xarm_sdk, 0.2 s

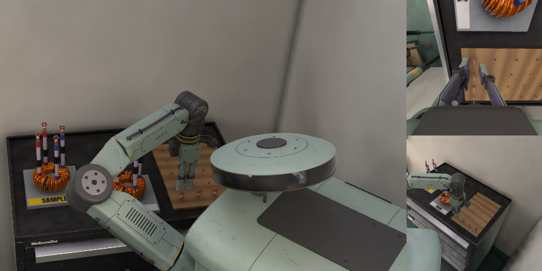R 494 -253 68, 0 -1 -100, 77 -64 1, 20. Base. Camera -288 1022 1244, 41 -72 -56, -83 -56 10
arm.set_servo_cartesian([494.1, -253.4, 67.9, 179.7, 0.1, 50.1])
arm.set_gripper_position(140)
base.move(0.0, 0.0, 0.0)

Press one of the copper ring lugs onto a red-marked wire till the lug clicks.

arm.set_servo_cartesian([494.1, -253.4, 49.9, 179.7, 0.1, 50.1])
arm.set_gripper_position(136)
base.move(0.1, 0.2, 0.0)
